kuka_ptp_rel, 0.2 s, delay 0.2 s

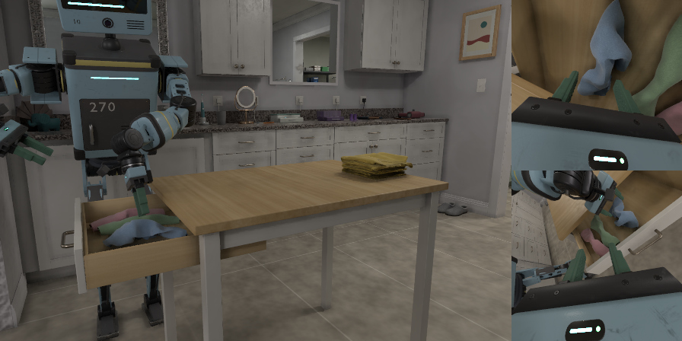R joints 88 65 -74 96 -48 54 -52, 510 -239 890, 10 83 -55, 88 -33 -34, 43. L joints 93 -3 -90 49 -131 70 -28, 633 -3 726, 35 9 -93, -94 0 -35, 65. Torso joints 405. Base. Camera 1630 -150 1017, -87 45 -18, 46 89 -1

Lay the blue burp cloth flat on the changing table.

R: GRIP(42.3)
L: PTP_REL {A1 1.56, A2 0.64, A3 0.51, A4 2.52, A5 1.24, A6 3.36, A7 0.41}
